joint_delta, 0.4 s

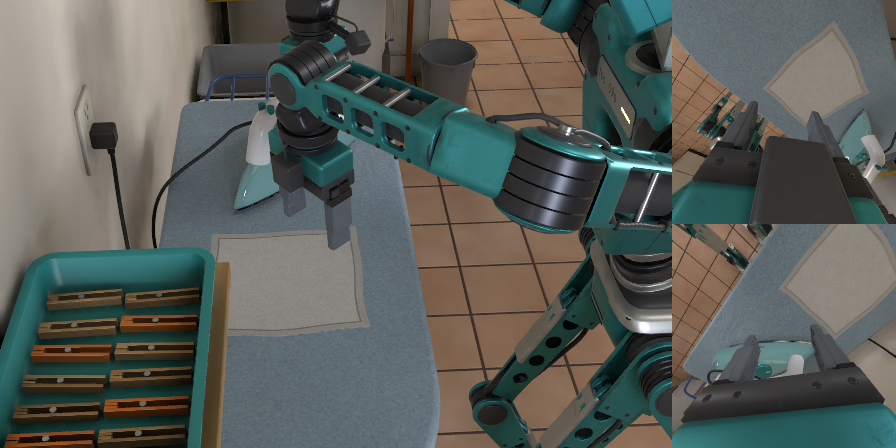R joints 111 28 -98 83 -66 92 -88, 484 -104 1051, -5 9 -99, 61 79 4, 72. L joints 120 31 -111 82 -59 87 -96, 497 148 1055, -4 -9 -99, 62 -78 5, 72. Torso joints 160. Camera 509 1057 1743, -3 -79 -61, -100 5 -1

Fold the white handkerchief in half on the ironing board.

R466443463428506431637500 L452492475468497437633500
